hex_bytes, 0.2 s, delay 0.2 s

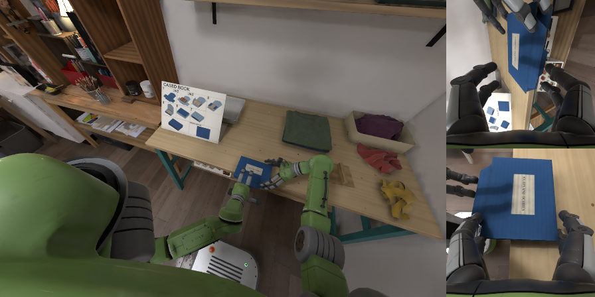R 226 698 366, -64 73 22, 33 0 95, 126, tips 18 -71 147, 18 72 146, -18 71 147, -18 -70 147. L 108 666 318, 33 49 81, -15 87 -47, 80, tips 18 48 147, 18 -48 147, -18 -48 147, -18 48 146. Base. Camera 736, 0 79 61, 100 0 0

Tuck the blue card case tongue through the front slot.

8008008008008008001AF8008008008008008008008008008008008008C276080F5C17F983E5DB800800800800800800800800800800800800800800800
